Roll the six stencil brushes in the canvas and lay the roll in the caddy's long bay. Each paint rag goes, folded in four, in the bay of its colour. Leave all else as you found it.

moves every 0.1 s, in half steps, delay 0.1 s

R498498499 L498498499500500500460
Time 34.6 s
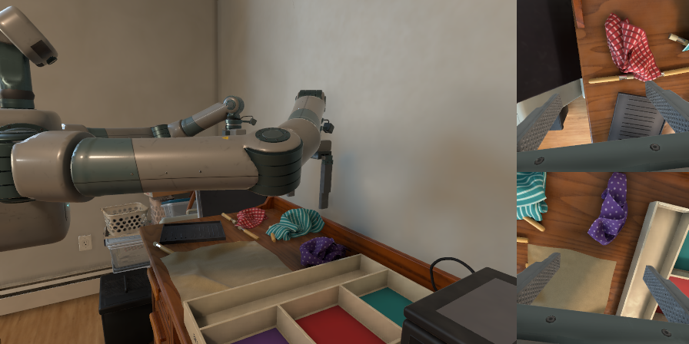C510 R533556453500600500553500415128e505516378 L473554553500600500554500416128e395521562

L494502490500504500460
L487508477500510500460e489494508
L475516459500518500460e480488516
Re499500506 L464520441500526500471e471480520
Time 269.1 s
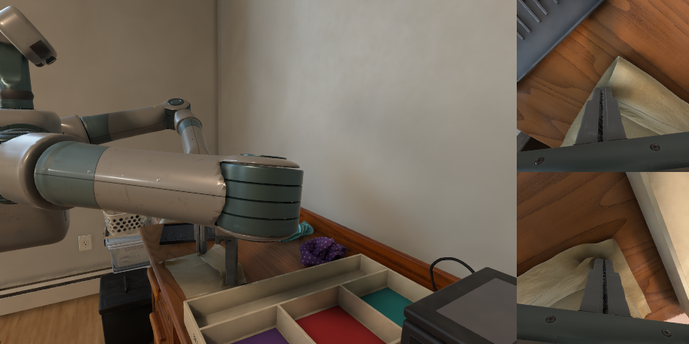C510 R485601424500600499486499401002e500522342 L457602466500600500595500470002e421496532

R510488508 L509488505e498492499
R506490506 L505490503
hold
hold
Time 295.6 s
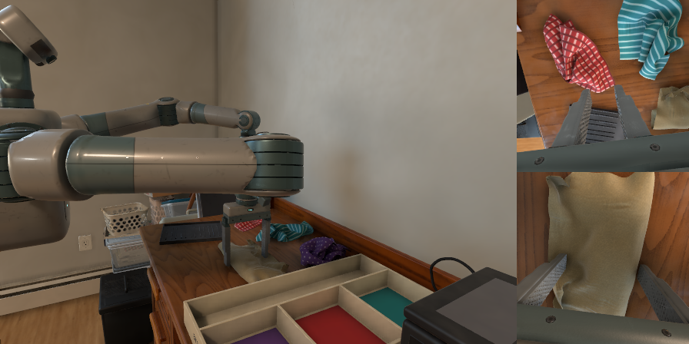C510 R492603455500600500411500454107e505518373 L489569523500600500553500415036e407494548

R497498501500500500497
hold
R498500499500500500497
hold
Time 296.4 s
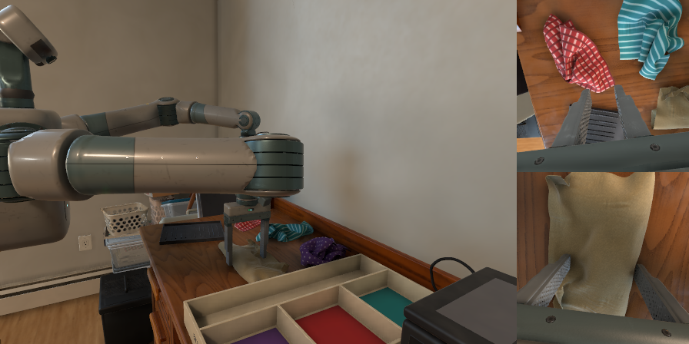C510 R492603455500600500411500454095e505518373 L489569523500600500553500415036e407494548

R498498499500500500497
hold
R497498501498500499497
hold
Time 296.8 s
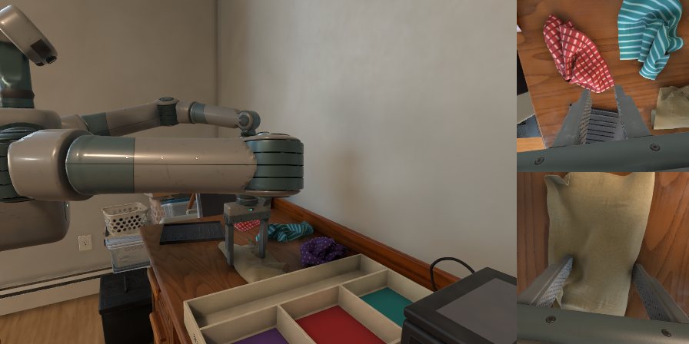C510 R492603455500600500411499454089e505518373 L489569523500600500553500415036e407494548

R497498501501500498497
hold
R498498499500500500497
hold
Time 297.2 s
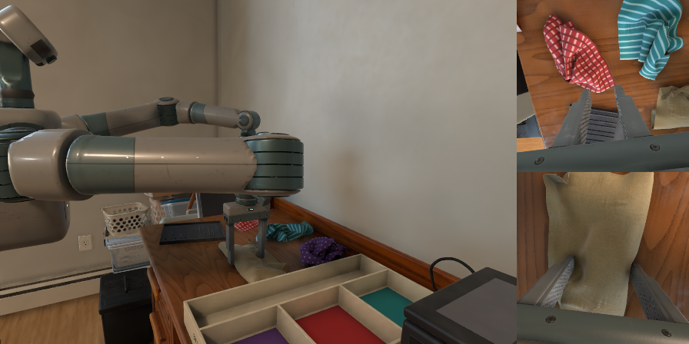C510 R492603455500600500411500454083e505517373 L489569523500600500553500415036e407494548

R498500499500500500497
hold
R498498499500500500497
hold
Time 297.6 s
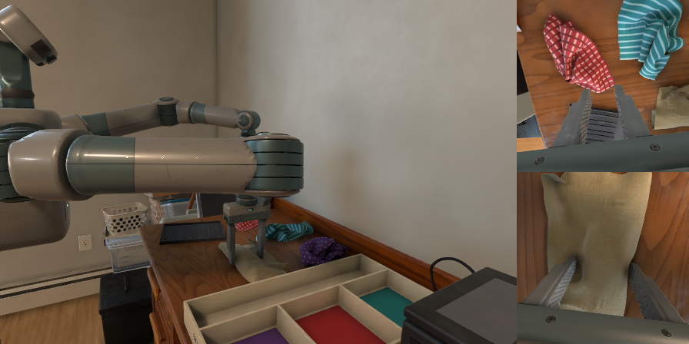C510 R492603455500600500411500454077e505518373 L489569523500600500553500415036e407494548

R499498502500500500497
hold
R498498499501500498497
R498498499
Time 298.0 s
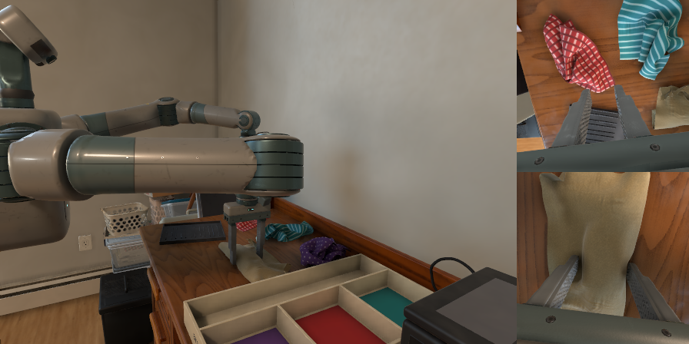C510 R492603455500600500411500454071e505518373 L489569523500600500553500415036e407494548

R498498499500500500497
hold
R497500501500500500497
hold
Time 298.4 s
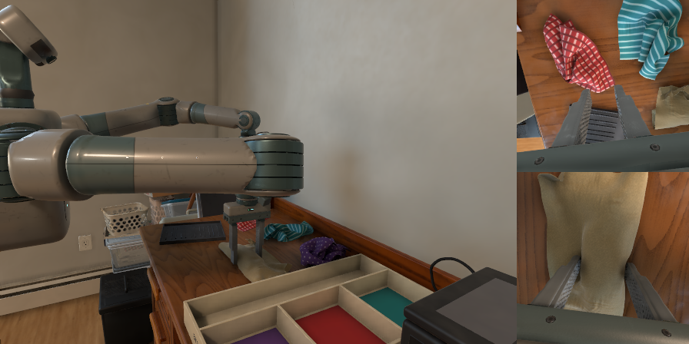C510 R492603455500600500411500454065e505518373 L489569523500600500553500415036e407494548

R498498499500500500497
R498498499
R498498499500500500497
hold
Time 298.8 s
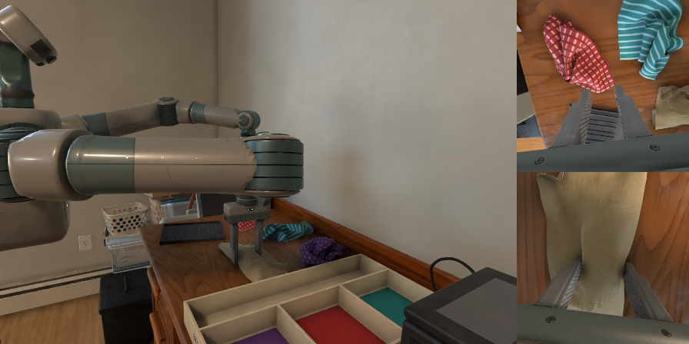C510 R492603455500600500411500454060e505518373 L489569523500600500553500415036e407494548

R498498499500500500497
hold
R498498499500500500497
hold
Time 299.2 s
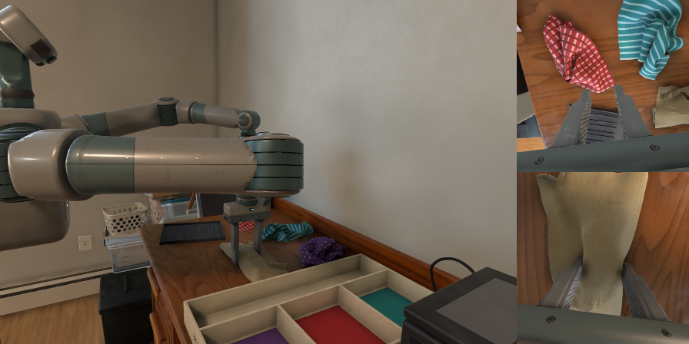C510 R492603455500600500411500454057e505518373 L489569523500600500553500415036e407494548

hold
hold
hold
hold
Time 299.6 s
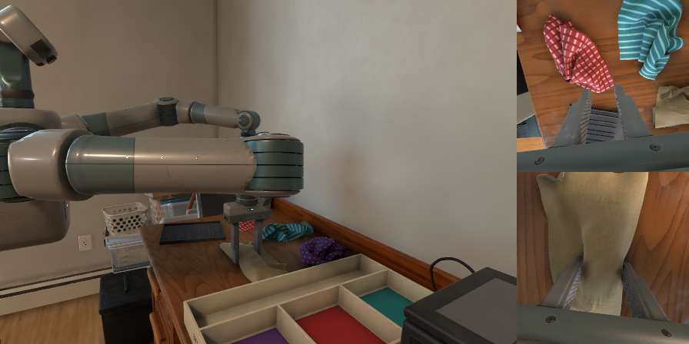C510 R492603455500600500411500454057e505518373 L489569523500600500553500415036e407494548

hold
hold
hold
hold
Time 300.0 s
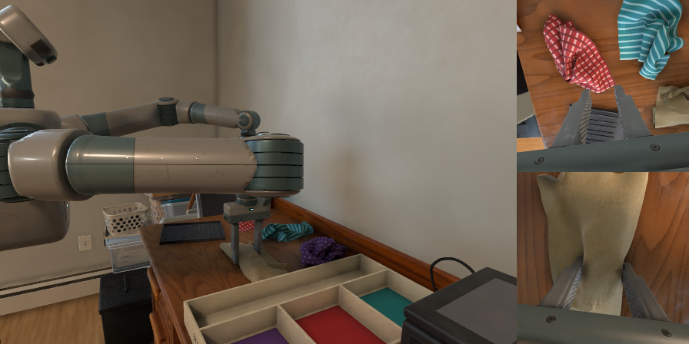C510 R492603455500600500411500454057e505518373 L489569523500600500553500415036e407494548

hold
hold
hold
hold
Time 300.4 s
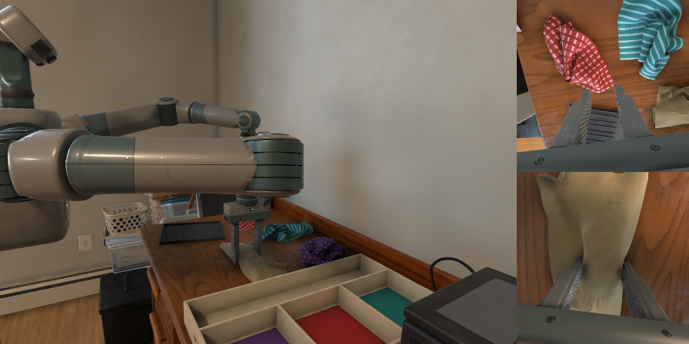C510 R492603455500600500411500454057e505518373 L489569523500600500553500415036e407494548

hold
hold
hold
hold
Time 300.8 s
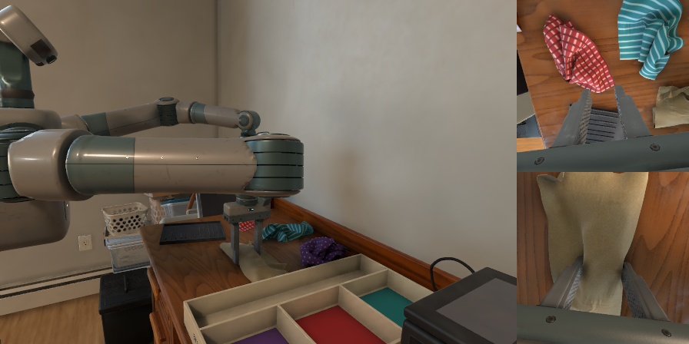C510 R492603455500600500411500454057e505518373 L489569523500600500553500415036e407494548

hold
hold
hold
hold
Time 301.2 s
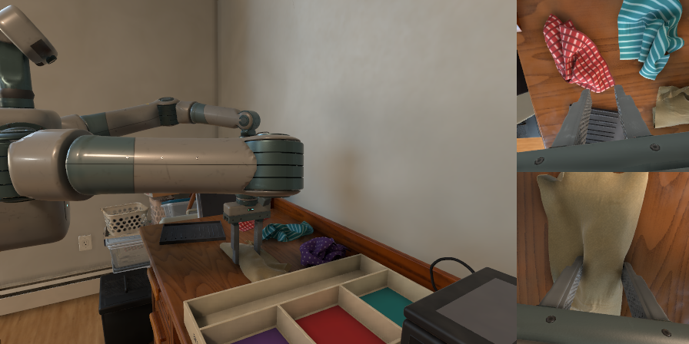C510 R492603455500600500411500454057e505518373 L489569523500600500553500415036e407494548

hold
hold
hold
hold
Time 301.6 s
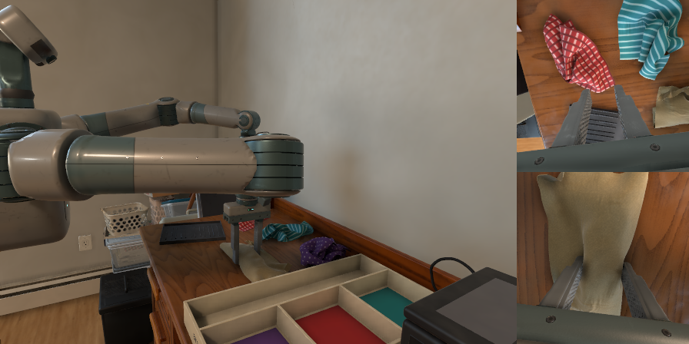C510 R492603455500600500411500454057e505518373 L489569523500600500553500415036e407494548

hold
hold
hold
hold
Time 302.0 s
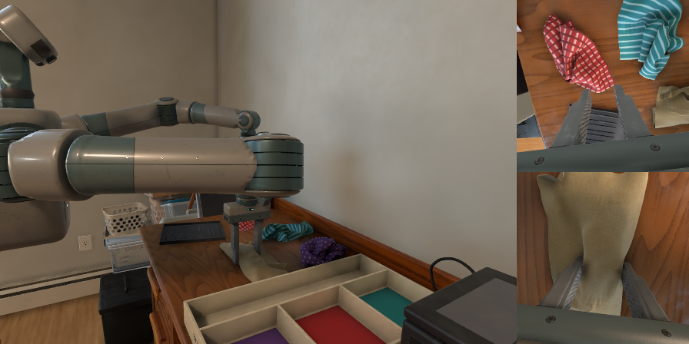C510 R492603455500600500411500454057e505518373 L489569523500600500553500415036e407494548

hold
R497500501500500500509
R499498502497500505500
R500498500493500512500
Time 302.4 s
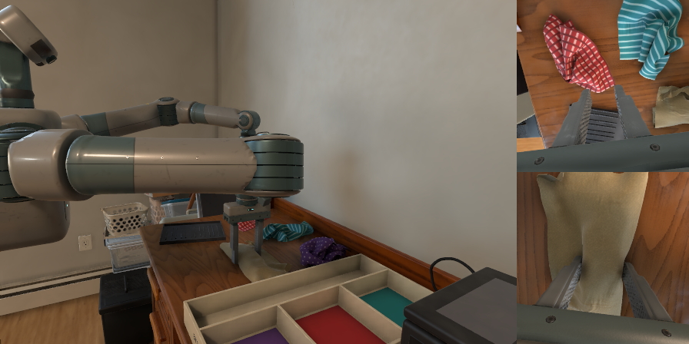C510 R492603455499600499411499454066e505518373 L489569523500600500553500415036e407494548

hold
hold
R497498501499500502500
hold
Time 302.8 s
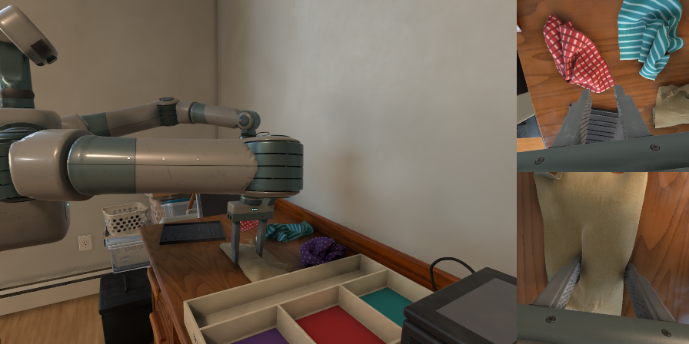C510 R492603455494600497411493454066e505518374 L489569523500600500553500415036e407494548

hold
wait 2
R498500499
R498502499
hold
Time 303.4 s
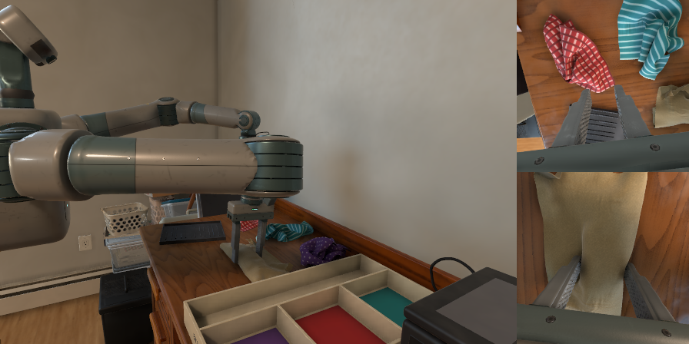C510 R492603455494600496411493454066e505518374 L489569523500600500553500415036e407494548

R497502501
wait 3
R500502500500500500540
R502500501500500500540
R505500503500500500540
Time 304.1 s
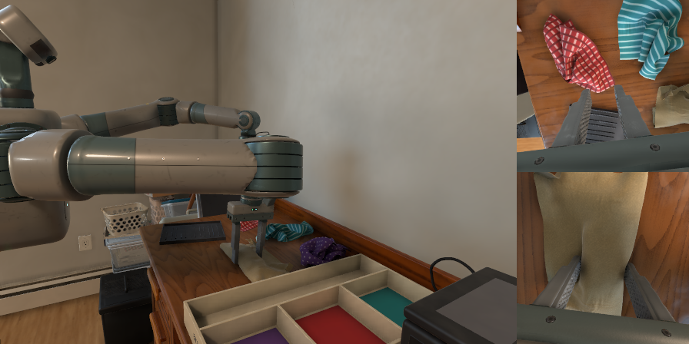C510 R492603455494600497411494454080e505518374 L489569523500600500553500415036e408494548

R509502505499500502513
R512502507
R512502507
R511502506
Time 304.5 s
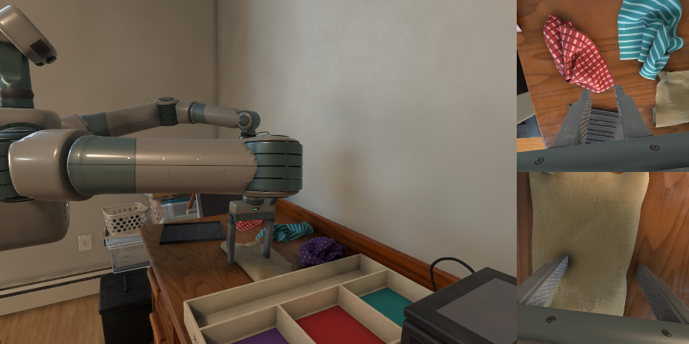C510 R494603456494600497411493454108e505518375 L489569523500600500553500415036e408494548

R509502505
R505502503
hold
hold
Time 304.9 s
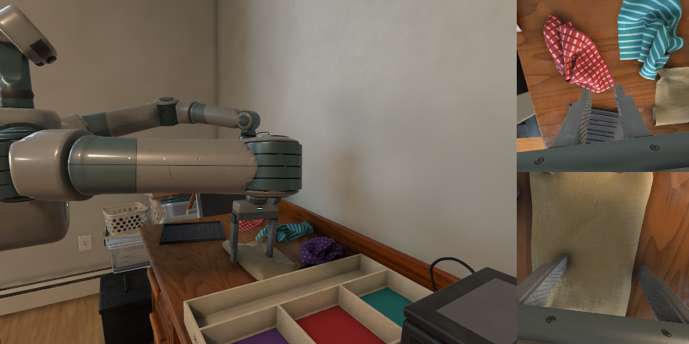C510 R496602457494600497411493454108e505519376 L489569523500600500553500415036e408494548

hold
R498482499500498500500
R496464498501496498500
R488456493504496493500
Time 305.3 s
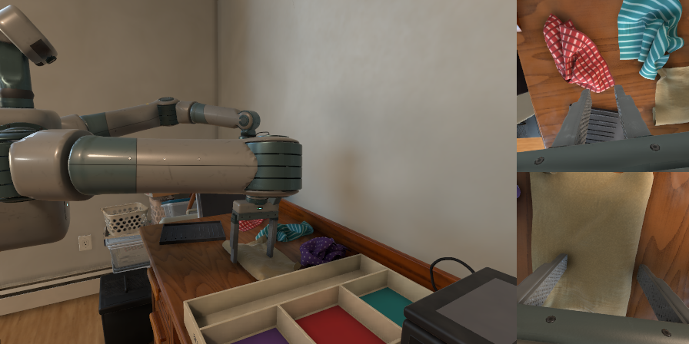C510 R496602457494600497411493454108e505518376 L489569523500600500553500415036e408494548

R478460486506496489500
R480474487505498491500
R488488493
hold
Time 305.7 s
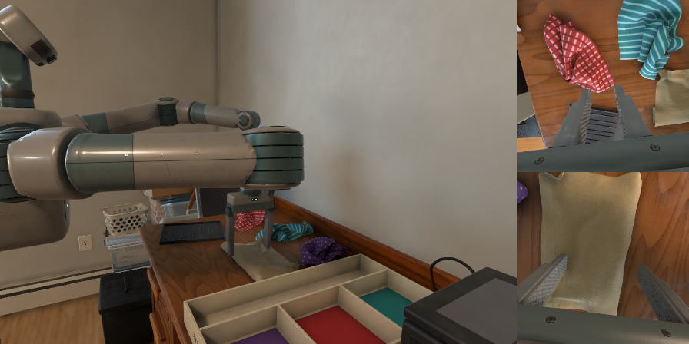C510 R493595455500600500412500452108e505514372 L489569523500600500553500415036e407494548

hold
hold
R498498499500500500497
R496502498
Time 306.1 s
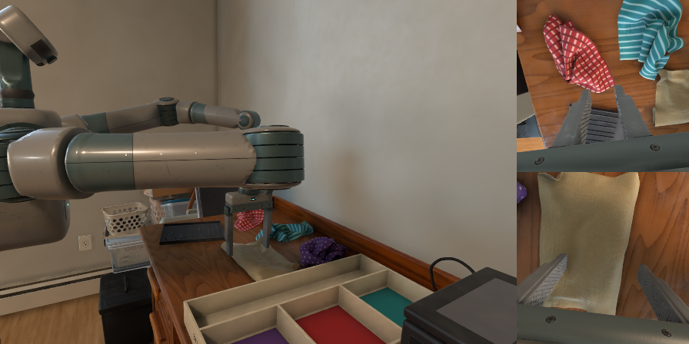C510 R493595456500600500412499452108e505514372 L489569523500600500553500415036e407494548

R496508498498500499497
R495512497
R496512500500500500497
R496512500
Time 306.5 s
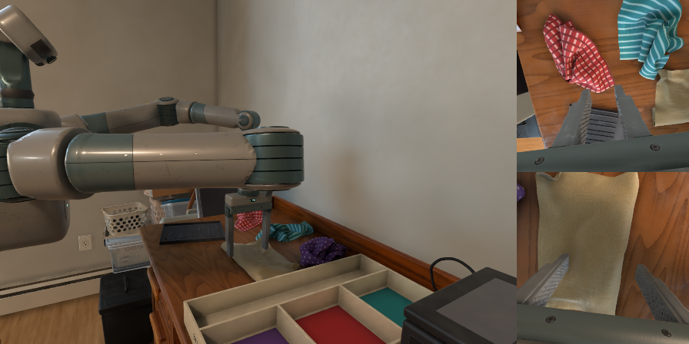C510 R493597455500600499412499452099e505515373 L489569523500600500553500415036e407494548

R496512498500500500497
R498512499
R497512501500500500497
R497512501
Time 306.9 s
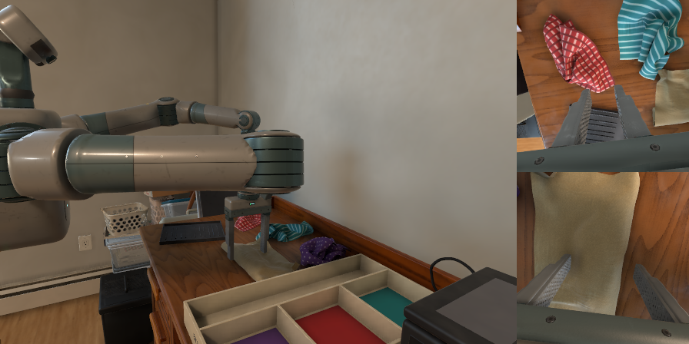C510 R493599455500600499412499452093e505517373 L489569523500600500553500415036e407494548

R497512501500500500497
R497512501
R497512501501500498497
R498512499
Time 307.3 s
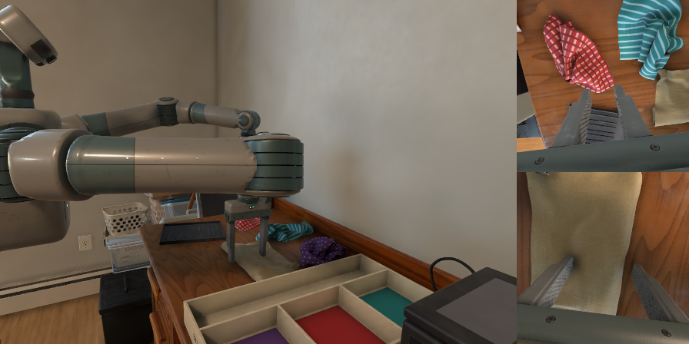C510 R493602455499600499412499452087e505518373 L489569523500600500553500415036e407494548

R498508499500500500497
R498502499
R497498501500500500497
hold
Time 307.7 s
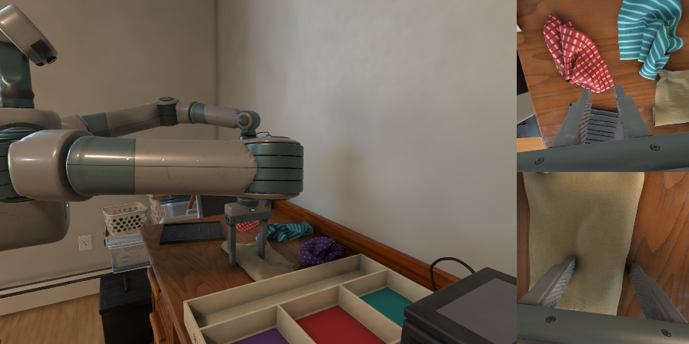C510 R493603455500600499412499452081e505519373 L489569523500600500553500415036e407494548

R498498499500500500497
hold
R498500499500500500497
hold
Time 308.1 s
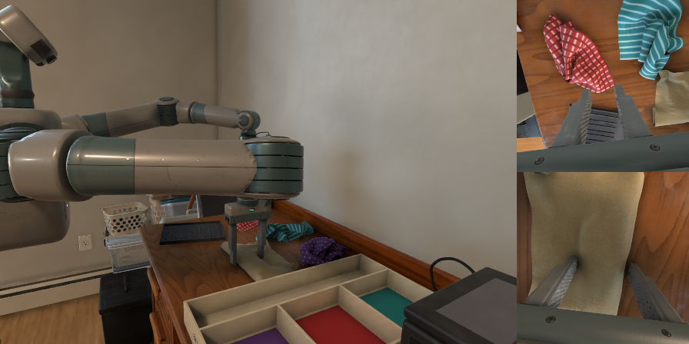C510 R493603455500600499412499452078e505519373 L489569523500600500553500415036e407494548

R497500501500500500497
hold
R498498499500500500497
hold
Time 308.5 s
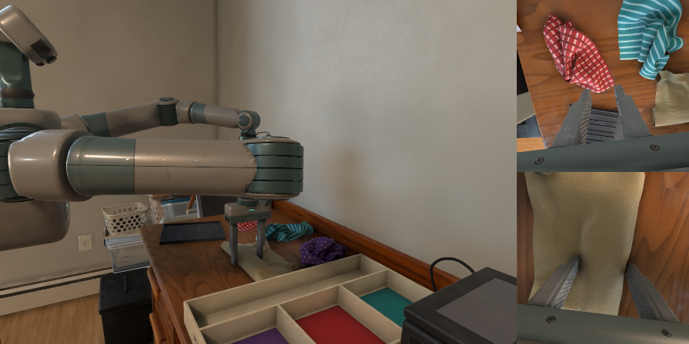C510 R493603455500600499412500452069e505519373 L489569523500600500553500415036e407494548

R498498499500500500497
hold
R497500501500500500497
hold
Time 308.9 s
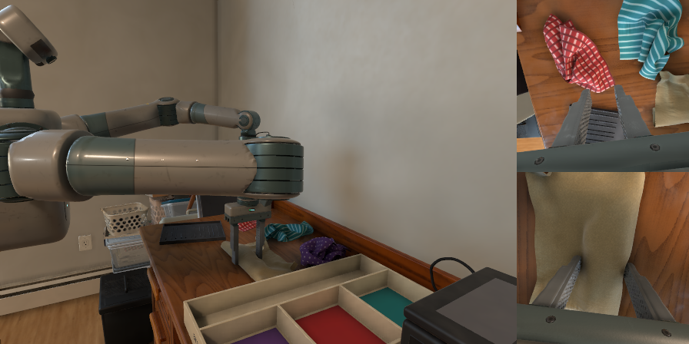C510 R493603455500600500412500452067e505519373 L489569523500600500553500415036e407494548

R498500499500500500497
hold
R498498499500500500497
hold
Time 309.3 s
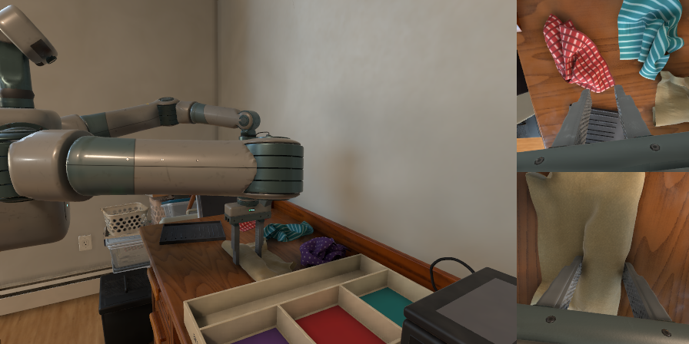C510 R493603455500600500412500452059e505519373 L489569523500600500553500415036e407494548

R498498499500500500497
hold
hold
hold
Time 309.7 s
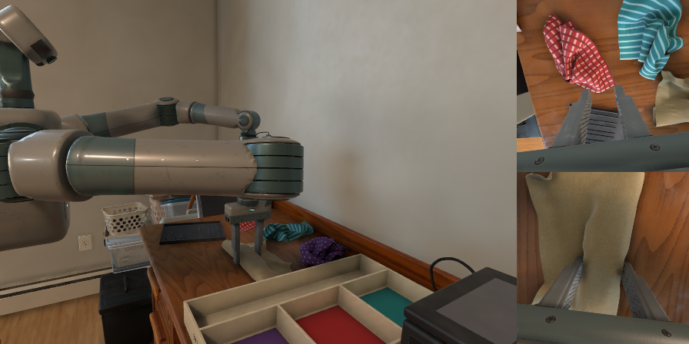C510 R493603455500600500412500452058e505519373 L489569523500600500553500415036e407494548

hold
R497500501500500500497
hold
R497500501500500500497
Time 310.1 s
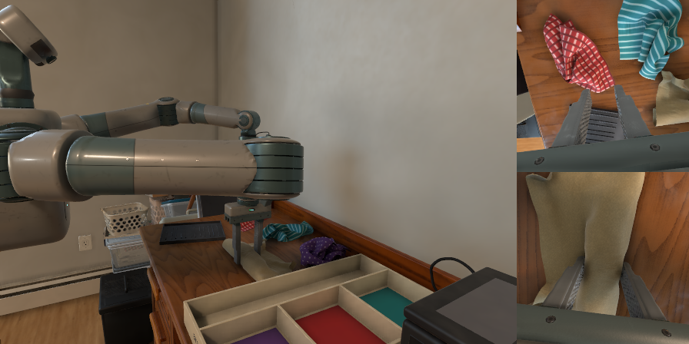C510 R493603455500600500412499452054e505519373 L489569523500600500553500415036e407494548

hold
R498498499500500500497
hold
R500500500500500500497
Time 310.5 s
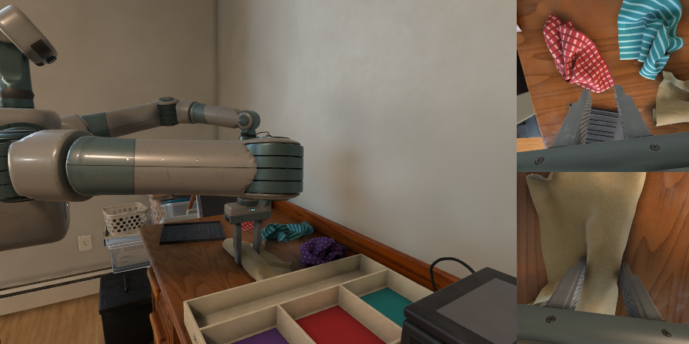C510 R492603455499600500412499452048e505519373 L489569523500600500553500415036e407494548

hold
R497500501500500500497
R497498501
R498498499500500500497
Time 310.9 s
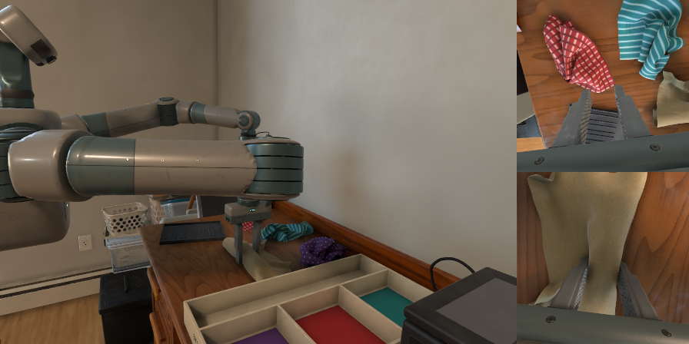C510 R493603455499600500412499452043e505519373 L489569523500600500553500415036e407494548

R498498499
hold
hold
hold
hold
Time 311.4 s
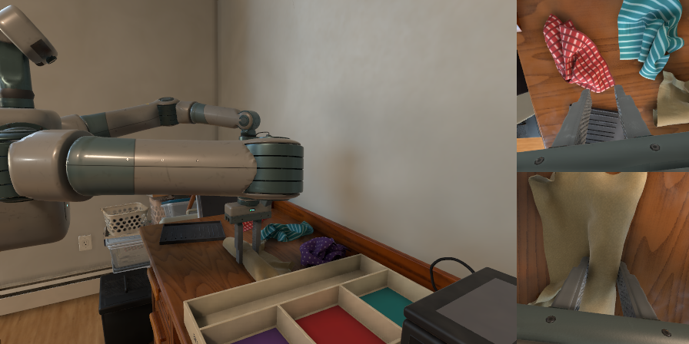C510 R493603455499600500412499452041e505519373 L489569523500600500553500415036e407494548

R500500500495500504510
R502500501492500510500
R499498502494500511500
R499498502
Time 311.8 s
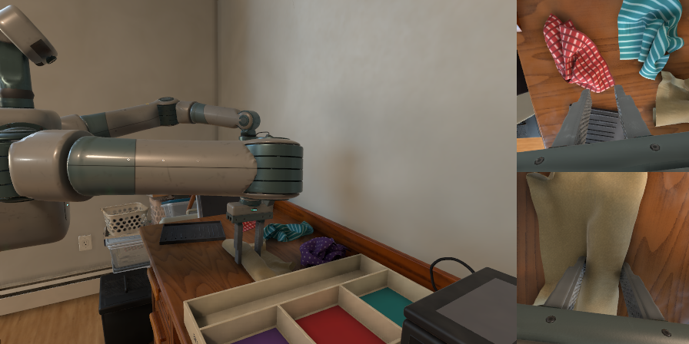C510 R493603456495600496412494452051e505519375 L489569523500600500553500415036e407494548

hold
hold
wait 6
R500502500500500500540
R504500502500500500540
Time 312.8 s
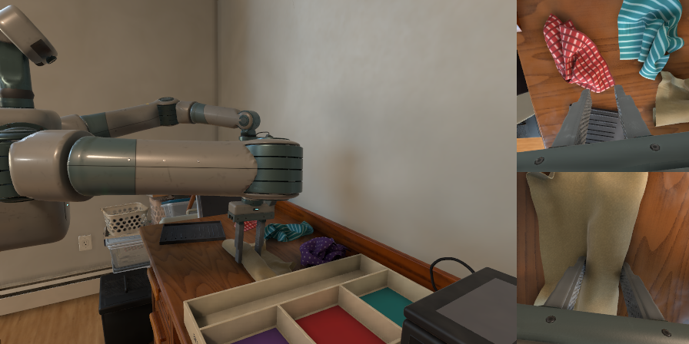C510 R493603456494600496413493452051e505519375 L489569523500600500553500415036e407494548

R509502505500500500538
R514502508499500502500
R516502509
R516502509
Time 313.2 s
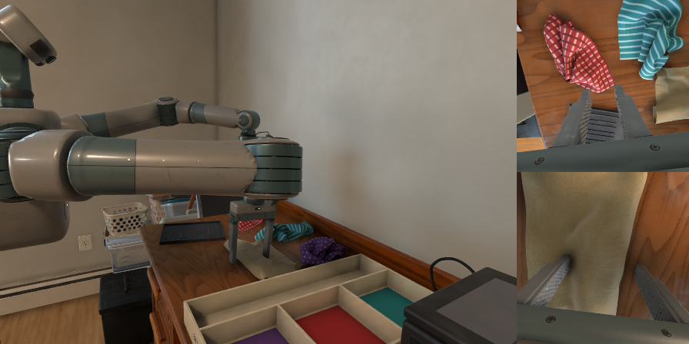C510 R495603457494600497413493452100e505519376 L489569523500600500553500415036e408494548

R514502508
R512502507
R509502505
hold
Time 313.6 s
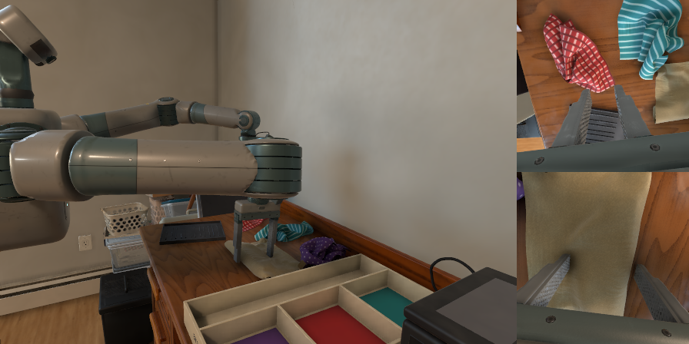C510 R498603458494600496413493452100e505520377 L489569523500600500553500415036e408494548

hold
hold
hold
hold
R498490499500500500500
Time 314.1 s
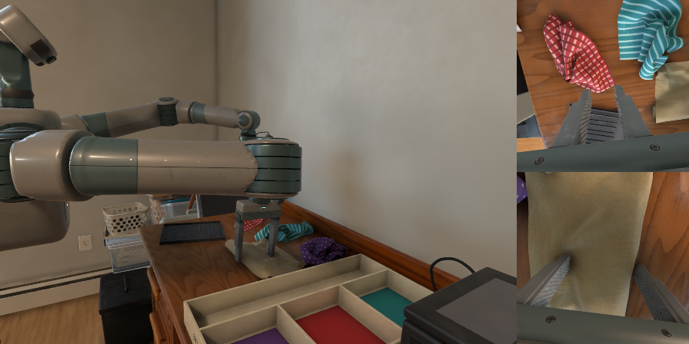C510 R498603459494600496413493452100e505520377 L489569523500600500553500415036e408494548

R499478497501500498500
R496464495503500495500
R492458493504500493500
R484464491504500493500
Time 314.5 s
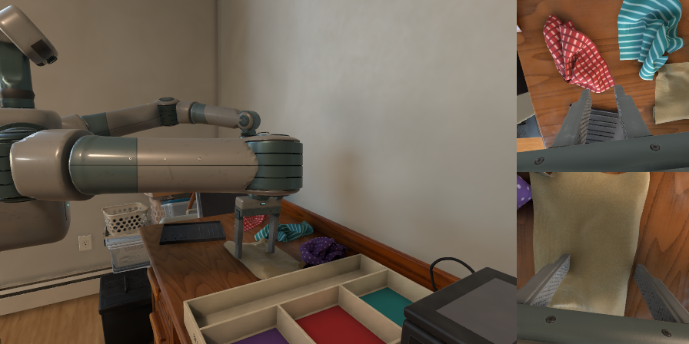C510 R498598458497600498412496452100e505517375 L489569523500600500553500415036e407494548

R481474489504500493500
R484486491
hold
hold
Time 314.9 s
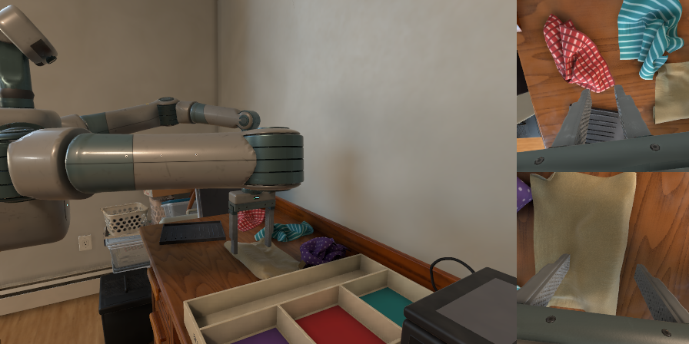C510 R495594456500600500412500452100e505515373 L489569523500600500553500415036e407494548

hold
R495500497500500500465
R492500498
hold
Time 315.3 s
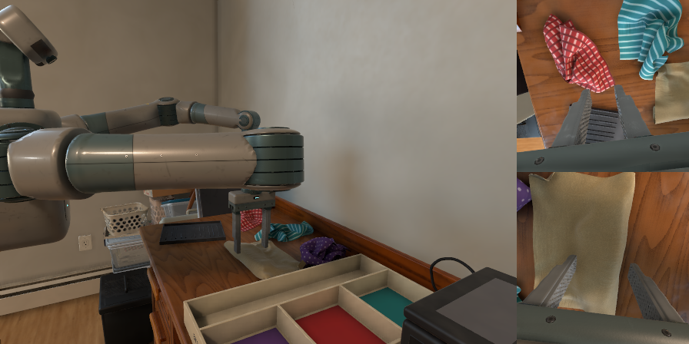C510 R495594456500600500412500452066e505515373 L489569523500600500553500415036e407494548

hold
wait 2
R498504499
R496508498
R496512498
